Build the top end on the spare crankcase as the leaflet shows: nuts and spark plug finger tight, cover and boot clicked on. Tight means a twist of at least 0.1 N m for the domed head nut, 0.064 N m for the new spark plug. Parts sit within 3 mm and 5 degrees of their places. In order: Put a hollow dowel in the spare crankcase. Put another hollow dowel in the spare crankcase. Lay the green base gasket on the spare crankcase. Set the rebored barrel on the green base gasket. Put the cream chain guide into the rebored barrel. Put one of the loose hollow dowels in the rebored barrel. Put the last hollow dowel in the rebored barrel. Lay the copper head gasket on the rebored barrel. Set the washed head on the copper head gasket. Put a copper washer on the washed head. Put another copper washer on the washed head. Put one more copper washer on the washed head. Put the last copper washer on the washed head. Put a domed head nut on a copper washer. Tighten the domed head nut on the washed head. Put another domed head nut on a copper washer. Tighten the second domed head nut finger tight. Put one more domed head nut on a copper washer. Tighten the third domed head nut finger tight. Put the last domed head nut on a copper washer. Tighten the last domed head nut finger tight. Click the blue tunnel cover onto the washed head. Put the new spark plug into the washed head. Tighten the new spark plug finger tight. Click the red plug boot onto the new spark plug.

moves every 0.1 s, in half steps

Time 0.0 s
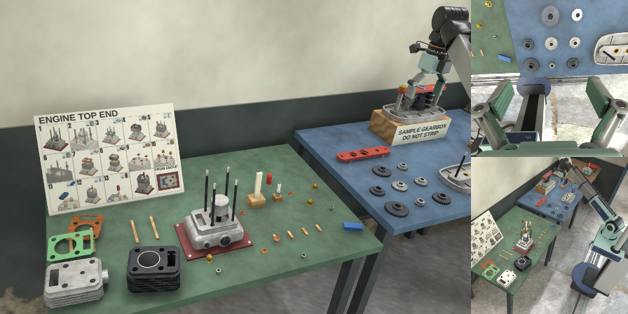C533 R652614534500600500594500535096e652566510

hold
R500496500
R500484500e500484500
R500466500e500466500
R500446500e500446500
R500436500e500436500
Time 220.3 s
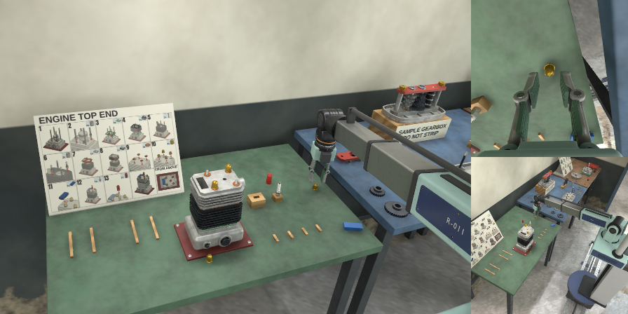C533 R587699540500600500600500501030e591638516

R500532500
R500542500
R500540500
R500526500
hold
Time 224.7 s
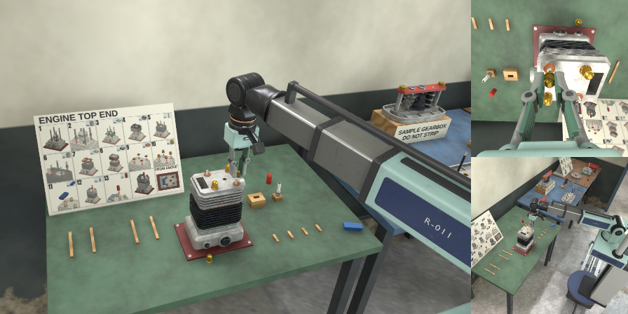C533 R511649471500600500410500456014e528594452

R500528500
R500528500
R500520500
hold
hold
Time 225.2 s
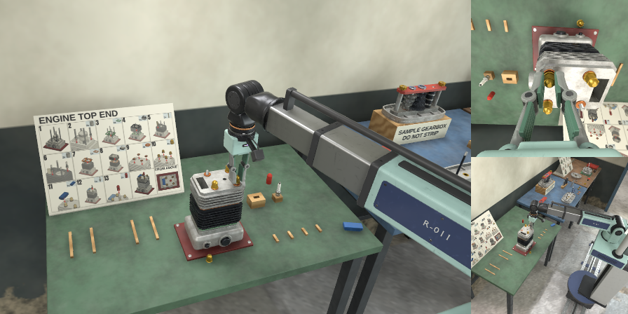C533 R511653471500600500410500457014e528598452

R499502502500546500500
R499502502500594500500
R499502502500630500500
R501502503500642500500
R501502503500646500500
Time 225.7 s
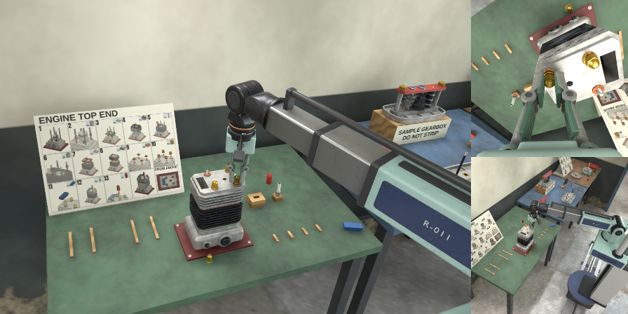C533 R511653471500600500401500515014e528598452

R501502503500648500500
R501502503500648500500
R502502501500648500500
R502502501500646500500
R502502501500646500500
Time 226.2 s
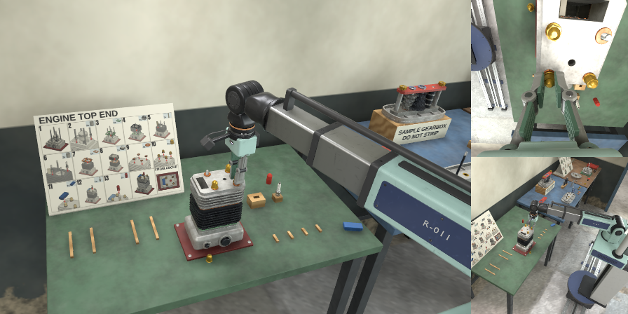C533 R511653471500600500463500593014e528598452

R502502501500648500500
R502502501500648500500
R503502499500648500500
R503502499500648500500
R503502499500648500500
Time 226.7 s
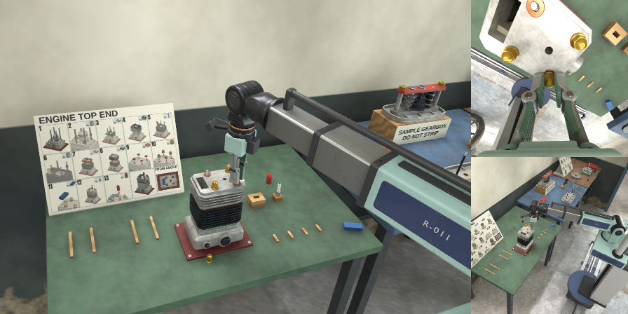C533 R511653471500600501553500585014e528598452

R501502498500648500500
R501502498499648502500
R501502498499646502500
R501502498499646502500
R501502498497648501500
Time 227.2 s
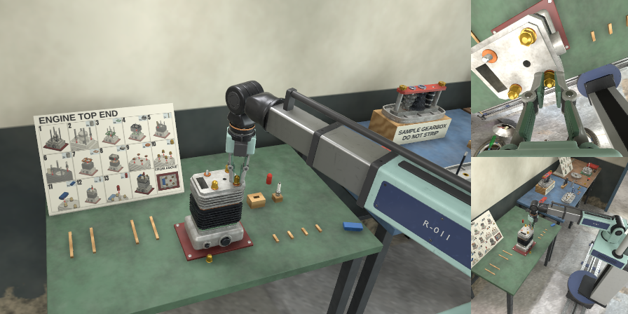C533 R511653471500600501599500486014e528598452

R500502500497648501500
R498502499499648502500
R498502499500648500500
R498502499500646500500
R498502499500646500500
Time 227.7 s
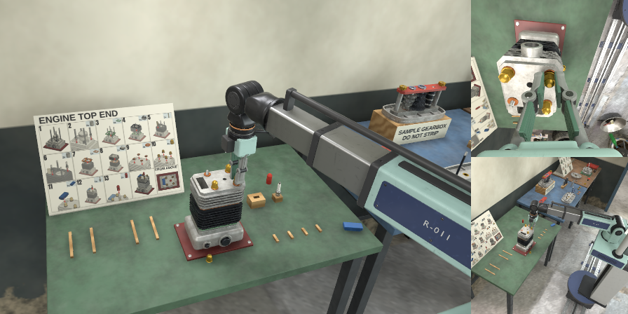C533 R511653471500600500547500412014e528598452

R498502499499646502500
R497502501499646502500
R497502501499638502500
R497502501500600500500
hold
